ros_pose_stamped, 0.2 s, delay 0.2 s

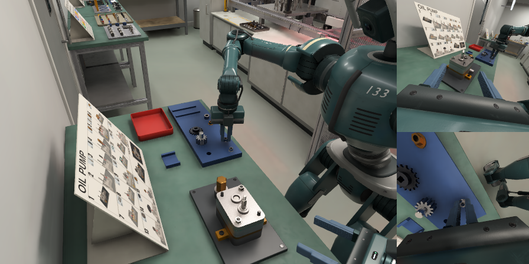R 347 -262 46, 1 0 -100, -93 36 -1, 12. L 395 220 138, 45 -88 -13, -89 -45 -1, 75. Base. Camera 725 446 631, -29 -76 -57, -93 37 -2
right_pose: {position: {x: 0.3466, y: -0.2621, z: 0.0463}, orientation: {x: -0.567, y: 0.824, z: -0.004, w: 0.003}}
right_gripper: {position: 0.0123}
left_pose: {position: {x: 0.3950, y: 0.2195, z: 0.1379}, orientation: {x: 0.641, y: -0.395, z: 0.562, w: 0.342}}
left_gripper: {position: 0.0750}
base: {forward: 0.0000, left: 0.0000, turn_left: 0.000}

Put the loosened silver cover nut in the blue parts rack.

right_pose: {position: {x: 0.3463, y: -0.2623, z: 0.0350}, orientation: {x: -0.568, y: 0.823, z: -0.005, w: 0.004}}
right_gripper: {position: 0.0063}
left_pose: {position: {x: 0.3946, y: 0.2196, z: 0.1377}, orientation: {x: 0.641, y: -0.395, z: 0.562, w: 0.342}}
base: {forward: 0.0001, left: 0.0000, turn_left: 0.000}
